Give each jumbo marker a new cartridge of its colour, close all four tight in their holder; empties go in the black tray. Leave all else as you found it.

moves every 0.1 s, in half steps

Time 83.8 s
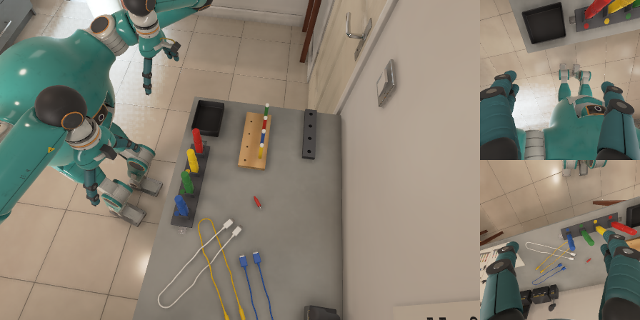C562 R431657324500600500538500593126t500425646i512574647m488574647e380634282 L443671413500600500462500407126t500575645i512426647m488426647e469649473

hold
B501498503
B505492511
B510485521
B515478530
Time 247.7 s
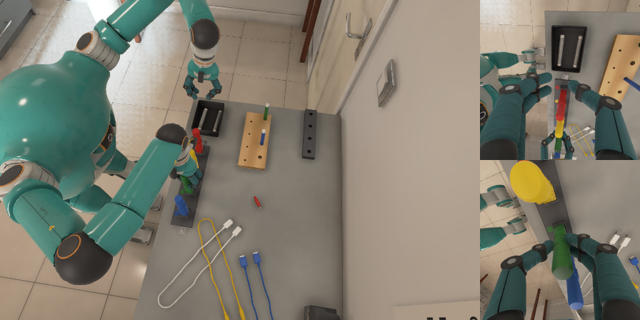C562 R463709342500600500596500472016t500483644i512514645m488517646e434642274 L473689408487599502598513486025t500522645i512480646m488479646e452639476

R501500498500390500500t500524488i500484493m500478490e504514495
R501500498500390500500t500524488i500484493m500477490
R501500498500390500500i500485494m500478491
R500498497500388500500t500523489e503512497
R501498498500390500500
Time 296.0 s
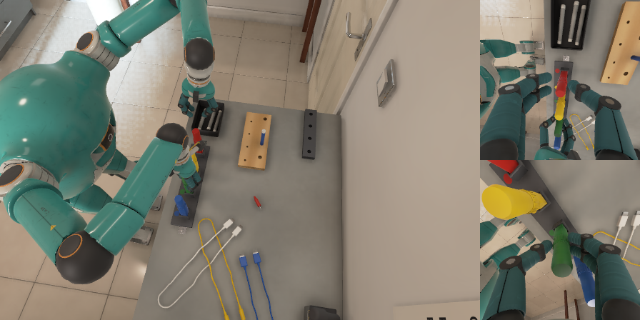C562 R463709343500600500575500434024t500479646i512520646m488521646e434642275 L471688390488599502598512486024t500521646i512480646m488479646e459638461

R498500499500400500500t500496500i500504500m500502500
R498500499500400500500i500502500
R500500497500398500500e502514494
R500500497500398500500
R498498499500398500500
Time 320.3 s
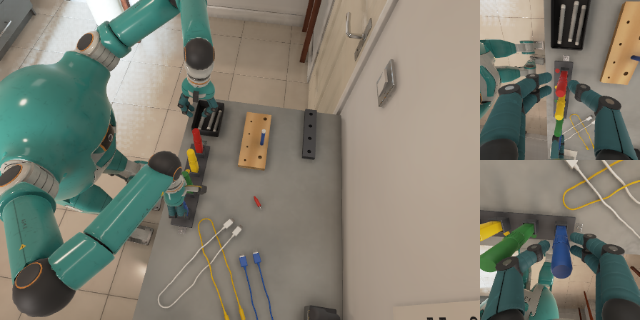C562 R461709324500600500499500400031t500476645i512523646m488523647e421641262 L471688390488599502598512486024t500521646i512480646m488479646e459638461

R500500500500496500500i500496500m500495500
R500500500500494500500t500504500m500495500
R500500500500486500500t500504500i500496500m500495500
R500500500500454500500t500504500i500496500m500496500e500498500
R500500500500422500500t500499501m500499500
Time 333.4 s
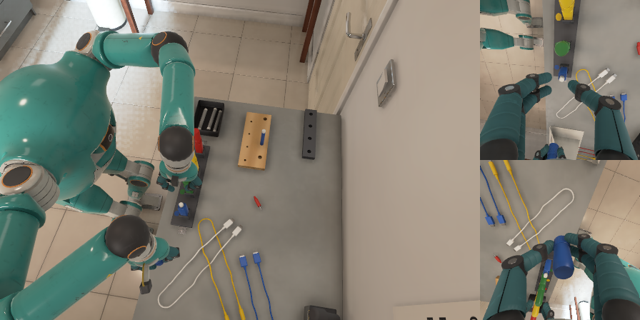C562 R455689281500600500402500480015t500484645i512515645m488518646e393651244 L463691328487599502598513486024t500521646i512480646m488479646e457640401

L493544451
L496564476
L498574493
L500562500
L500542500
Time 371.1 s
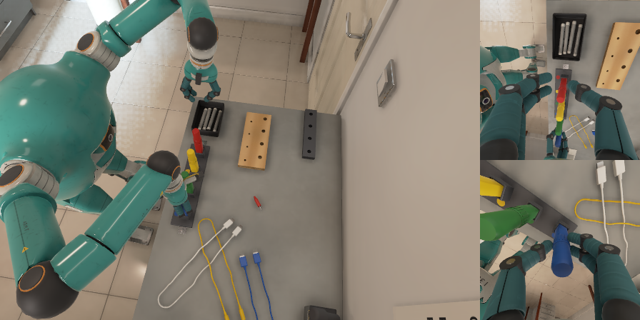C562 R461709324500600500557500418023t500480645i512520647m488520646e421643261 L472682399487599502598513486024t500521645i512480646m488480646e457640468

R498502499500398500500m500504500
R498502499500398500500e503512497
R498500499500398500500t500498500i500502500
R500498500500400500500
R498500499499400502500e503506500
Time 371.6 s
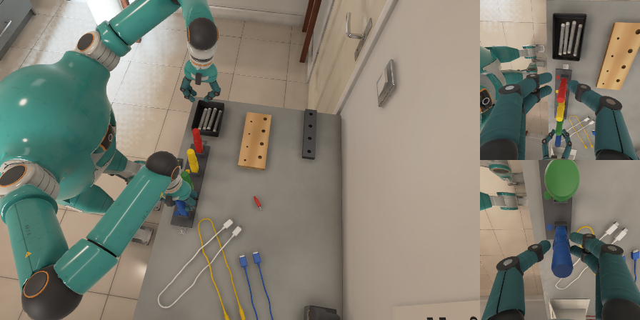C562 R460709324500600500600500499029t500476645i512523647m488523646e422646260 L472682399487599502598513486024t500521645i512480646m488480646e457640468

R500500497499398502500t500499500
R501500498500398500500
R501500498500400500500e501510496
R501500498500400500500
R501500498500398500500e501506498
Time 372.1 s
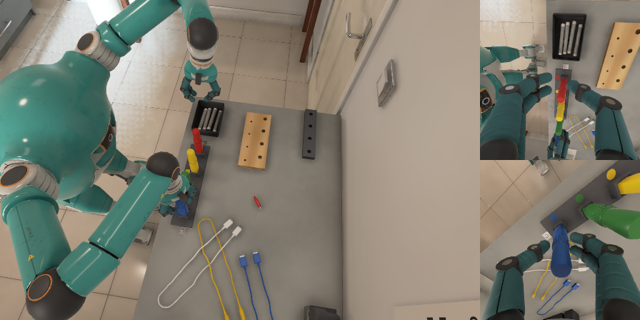C562 R460709324500600500558500581030t500476645i512523647m488523646e422648259 L472682399487599502598513486024t500521645i512480646m488480646e457640468

R501500498500398500500
R501500498500398500500
R503502500500398500500
R503502500500398500500e503508500
R503500500500400500500
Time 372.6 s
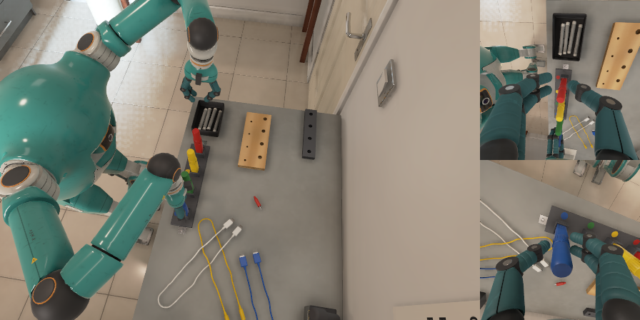C562 R461710323500600500466500594030t500476645i512523647m488523646e423651259 L472682399487599502598513486024t500521645i512480646m488480646e457640468

R502498501500400500500
R502500501500398500500e504508501
R502500501498398499500
R502500501498400499500
R500500503500406500500e503506500
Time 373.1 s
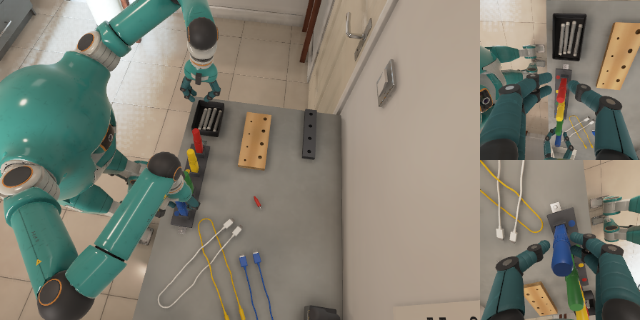C562 R461709324500600500404500527030t500476645i512523647m488523646e424654259 L472682399487599502598513486024t500521645i512480646m488480646e457640468

R502500501500440500500
hold
R500500500
hold
Rt500503500i500496500m500496500
Rt500509500i500495500m500495500
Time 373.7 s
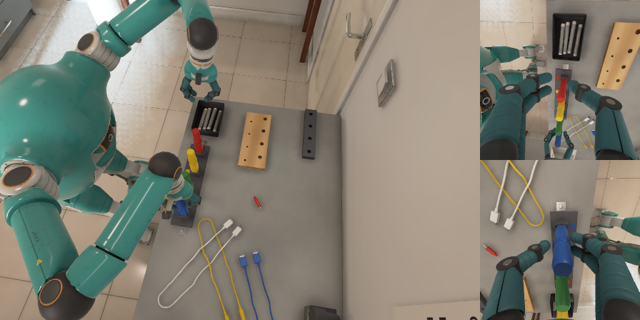C562 R461709324500600500401500510027t500477645i512522647m488521646e424654259 L472682399487599502598513486024t500521645i512480646m488480646e457640468

R498500499500502500500t500504500i500495500
R498500499500506500500t500504500i500495500m500495500
R500500500500516500500t500499500i500499500m500495500
R501500498500546500500t500505499i500496499m500496499
R500500497500576500500t500518492i500487495m500488495
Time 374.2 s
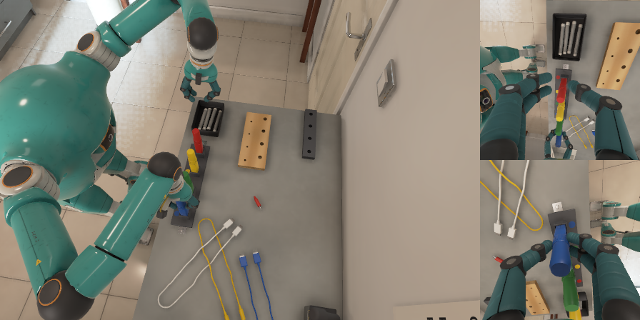C562 R461709323500600500406500535019t500481645i512518647m488517647e424654259 L472682399487599502598513486024t500521645i512480646m488480646e457640468

R498500499500592500500t500524489i500482493m500484493e496490499
R498502499500600500500m500484493
R498500499500602500500t500522490i500482493m500483493e496486502
R498500499500602500500t500523489i500481492m500481492
R497500500500602500500t500522490i500482493m500483493
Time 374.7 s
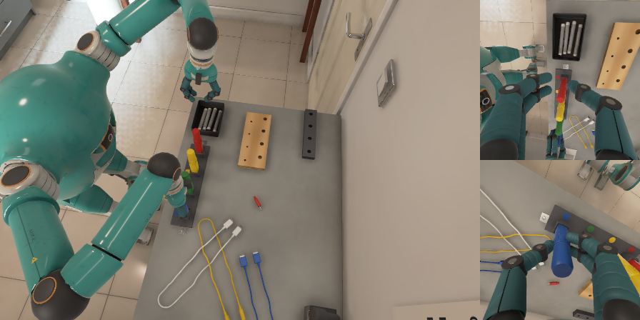C562 R461709323500600500473500596016t500484644i512517646m488516646e423651259 L472682399487599502598513486024t500521645i512480646m488480646e457640468

R497502500502602501500t500523489i500481492m500481492e496490502
R499500502500602500500i500482493m500482493
R497500500500602500500t500521490m500483493
R499500502500602500500t500523489i500481492m500481492
R499500502500602500500t500522490i500482493m500482493e497486503
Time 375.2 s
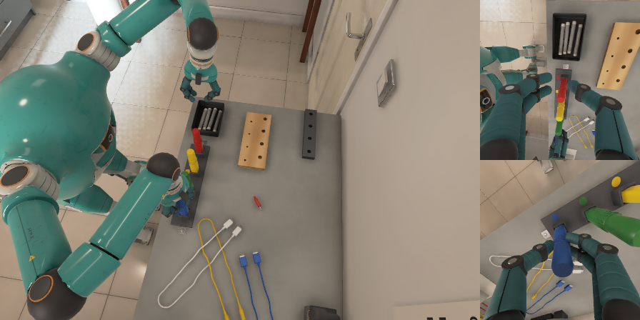C562 R460710323500600500564500577016t500484644i512517646m488516646e422649259 L472682399487599502598513486024t500521645i512480646m488480646e457640468

R499500502500602500500t500521490
R499500502500598500500t500524488i500480492m500480492
R499500502500576500500t500523489i500481492m500481492
R500500503500550500500t500522490i500482493m500482493
R500500500500538500500t500521490i500483493m500483493e497490503
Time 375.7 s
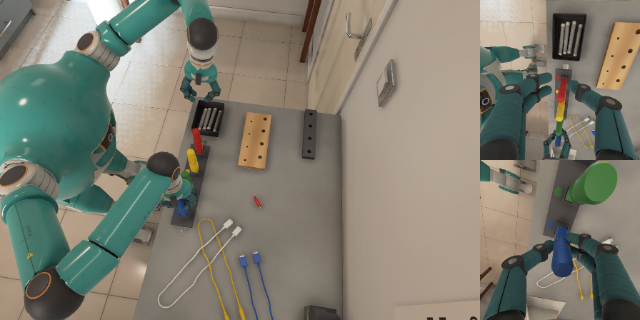C562 R460710324500600500598500517016t500484645i512517646m488516646e422647260 L472682399487599502598513486024t500521645i512480646m488480646e457640468

R500498500500536500500
R500498500500536500500
R502500501500536500500
R502500501500536500500
R502500501500536500500
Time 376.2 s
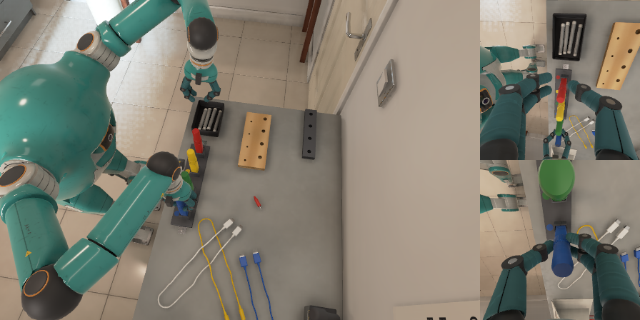C562 R460710324500600500599500483016t500484644i512517646m488516646e422646260 L472682399487599502598513486024t500521645i512480646m488480646e457640468

R500500500500534500500t500523489i500481492m500481492
R500500500500534500500t500526487i500479491m500479491
R500498500500536500500t500529484i500477490m500476489
R500498500500536500500t500530483i500476489m500475488
R502498501500526500500e497490503
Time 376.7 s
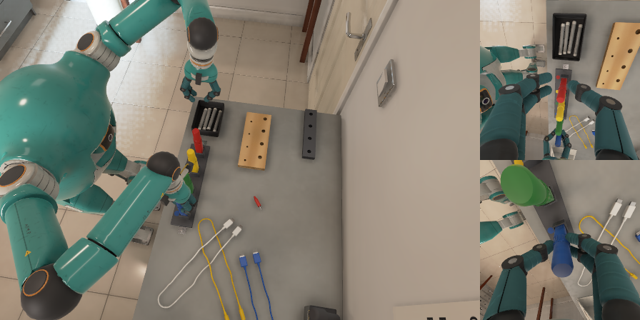C562 R460710324500600500588500453015t500484644i512516646m488516646e422645260 L472682399487599502598513486024t500521645i512480646m488480646e457640468

R502498501500518500500
R502498501500514500500
R500498500500512500500
R500498500500512500500
R502498501500514500500
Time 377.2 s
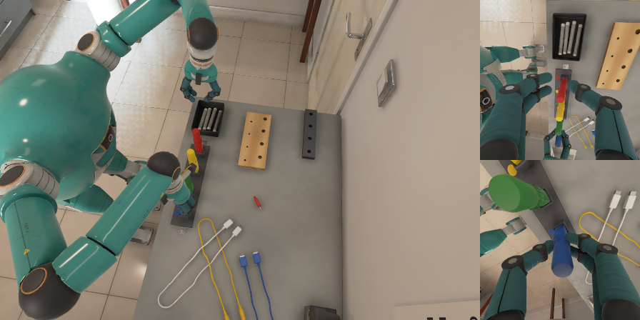C562 R460710324500600500582500443015t500484644i512516646m488516646e421644261 L472682399487599502598513486024t500521645i512480646m488480646e457640468

R502498501500514500500t500529484i500477490m500476489
R502498501500514500500
R502500501500514500500
R500500500500512500500
R500500500500500500500
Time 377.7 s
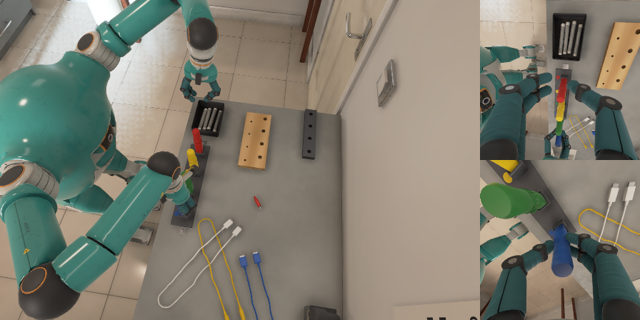C562 R460710324500600500576500435015t500484644i512516646m488516646e422644261 L472682399487599502598513486024t500521645i512480646m488480646e457640468

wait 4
Rt500526486i500479491m500478490
Rt500512495i500490497m500490496
Rt500499500i500501500m500501500
Rt500498500i500502500m500502500
Rt500498500i500503500m500502500
Rt500497500i500504500m500503500
Rt500494500i500506500m500505500
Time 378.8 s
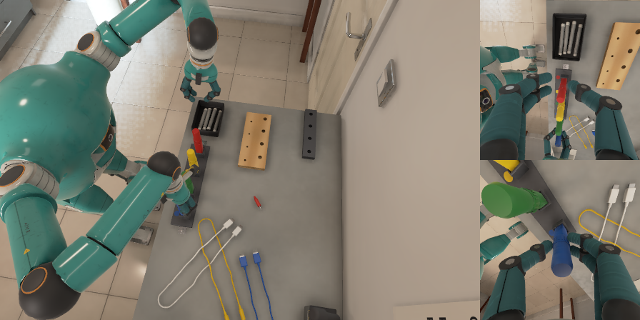C562 R460710324500600500577500436024t500479645i512520646m488520646e422644261 L472682399487599502598513486024t500521645i512480646m488480646e457640468

hold
hold
hold
Rm500501500
R500484500
R500464500t500499501
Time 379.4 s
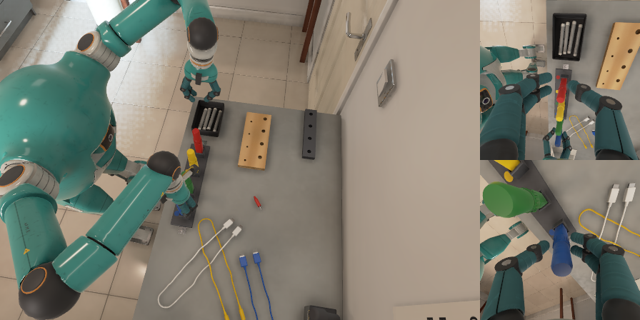C562 R460708324500600500577500436032t500475645i512524646m488524647e421644261 L472682399487599502598513486024t500521645i512480646m488480646e457640468

R500438500
R500416500
R498412496500496500500
R495422491500492500500e482472503
R485438470500480500500
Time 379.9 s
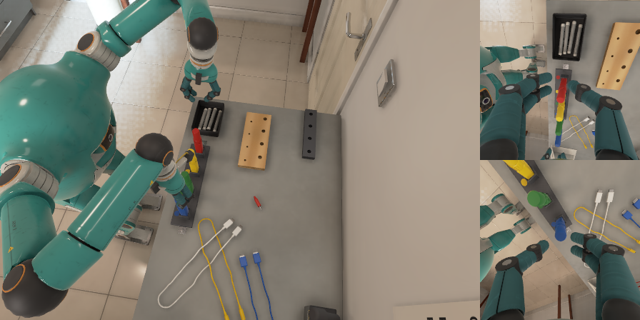C562 R460688323500600500579500439033t500474646i512524646m488524647e418637262 L472682399487599502598513486024t500521645i512480646m488480646e457640468

R474452446500464500500
R470468429500452500500
R469480424499450502500
R475488436499458502500
R481492457499470502500
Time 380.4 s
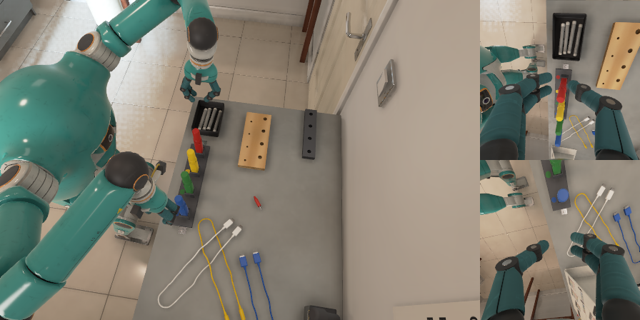C562 R452680306500600500596500474033t500474646i512524646m488524647e404641252 L472682399487599502598513486024t500521645i512480646m488480646e457640468

R490496477499482502500
R496498492
hold
hold
hold
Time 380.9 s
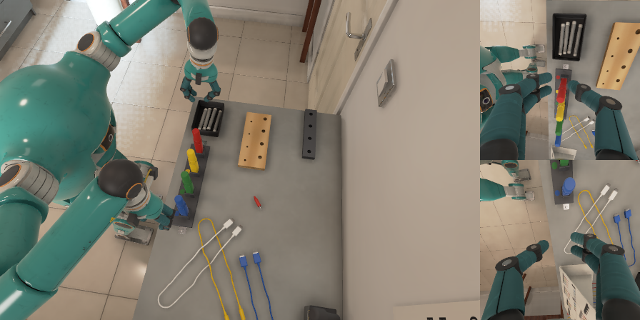C562 R451679303499600500598501481033t500474646i512524646m488524647e402641251 L472682399487599502598513486024t500521645i512480646m488480646e457640468

hold
hold
hold
hold
hold
